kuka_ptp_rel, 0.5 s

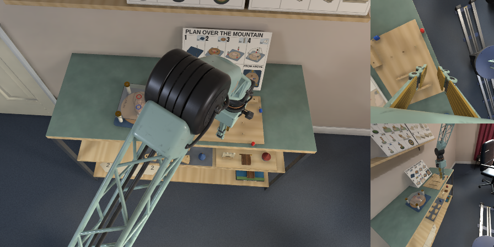R joints 32 52 91 1 37 89, 757 -444 923, -1 1 -100, -86 51 1, 38. Torso joints 224. Base. Camera 219 -289 2021, 46 2 -89, 6 -100 1

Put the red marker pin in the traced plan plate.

PTP_REL {A1 6.70, A2 3.53, A3 -8.42, A4 0.52, A5 4.71, A6 -7.75}
